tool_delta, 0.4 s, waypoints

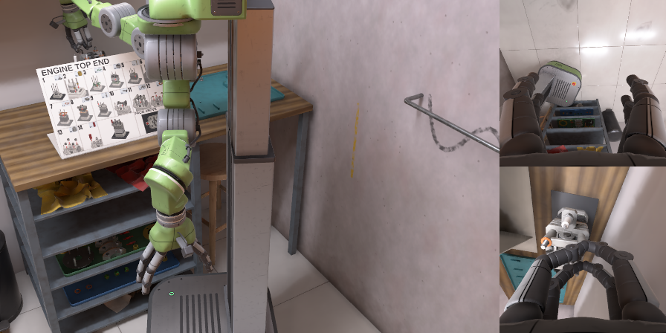R -607 755 1966, 10 99 11, -72 -1 69, 0, tips 20 3 139, 18 7 144, -18 5 145, -18 -5 145. L -144 858 895, 0 100 0, -88 0 -47, 126, tips 18 74 147, 18 -74 147, -18 -74 147, -18 74 147. Base. Camera 1782, 1 54 84, 100 -2 0

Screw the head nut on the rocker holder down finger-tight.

R498499501500500500501t498493508i500505502m500500502r500501502 L500498500500500500500 B500500499
